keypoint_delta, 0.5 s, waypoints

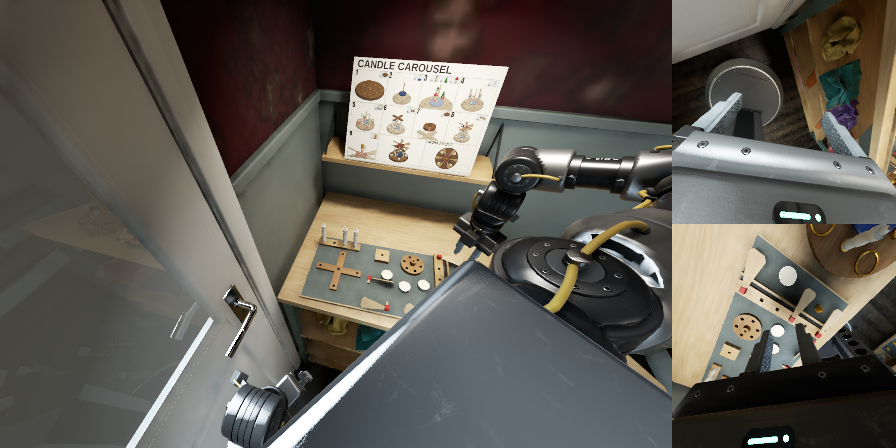R 369 565 411, 0 100 0, 53 0 -85, 32. L -111 689 91, 9 97 24, 72 -23 66, 110. Base. Head -38 47. Camera 749, 0 73 69, 100 0 0

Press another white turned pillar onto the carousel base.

R318507599500499500500499500 L500500500 B500500500
